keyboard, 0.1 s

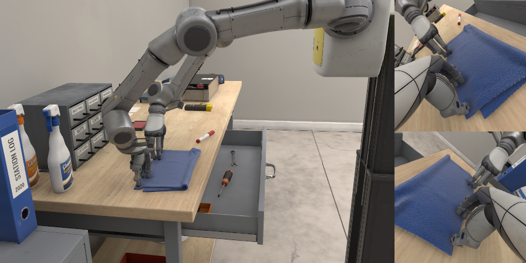R -158 516 1301, 0 100 0, -16 0 -99, 44, tips 14 21 134, 26 81 135, 7 81 135, -11 43 71. L -191 518 1091, 0 100 0, -16 0 -99, 44, tips 14 -20 134, 25 -80 135, 6 -80 135, -11 -44 71. Camera 688, -1 32 95, 100 3 0

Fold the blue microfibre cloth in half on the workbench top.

L> x1 middle 1 -1 1
